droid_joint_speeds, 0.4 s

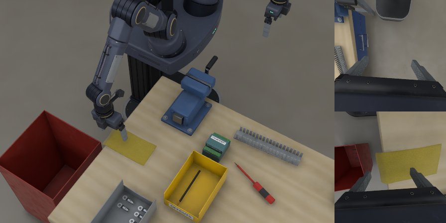R joints 77 19 -14 103 22 40 -15, 109 -608 886, 17 0 -99, 99 -1 17, 100. L joints -43 34 -10 77 -11 81 37, 445 -7 1127, 0 0 -100, 0 100 0, 110. Torso joints 538. Camera 791 -1293 2411, -30 47 -83, 85 53 -1

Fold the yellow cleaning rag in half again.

[0.74, 0.27, 0.37, -0.06, 0.88, 0.31, -1.12, 0.25, 0.00, 0.00, 0.00, 0.00, 0.00, 0.00, 0.00, 0.00, 0.000]
